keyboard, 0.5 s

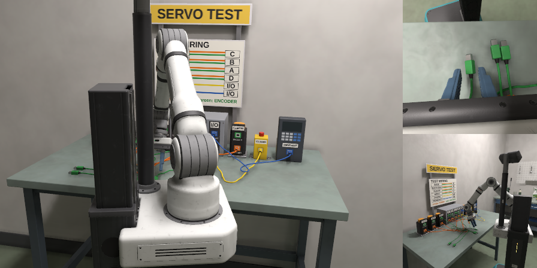R -171 504 1278, -4 90 -44, -100 0 9, 28. Base. Camera 557, 1 27 96, 100 -2 0

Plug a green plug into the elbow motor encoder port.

> a2 f29 s8 q1
